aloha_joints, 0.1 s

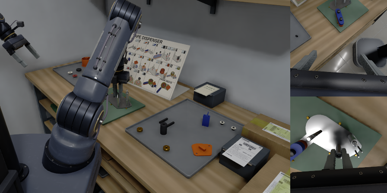R joints 8 37 8 93 -31 53 32, 503 -245 64, 0 0 -100, -25 -97 0, 15. L joints 17 34 22 73 3 76 -91, 538 172 225, -2 -57 -82, -100 4 0, 110. Torso joints 480. Base. Camera -522 -411 607, 88 3 -47, 3 -100 0
[0.303, 0.589, 0.389, 1.282, 0.051, 1.319, -1.591, 1.00, 0.141, 0.647, 0.132, 1.629, -0.543, 0.933, 0.558, 0.13, 0.480, 0.000, 0.000, 0.000]

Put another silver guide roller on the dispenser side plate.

[0.304, 0.589, 0.389, 1.282, 0.051, 1.319, -1.591, 1.00, 0.140, 0.654, 0.129, 1.631, -0.546, 0.925, 0.562, 0.06, 0.480, 0.000, 0.000, 0.001]
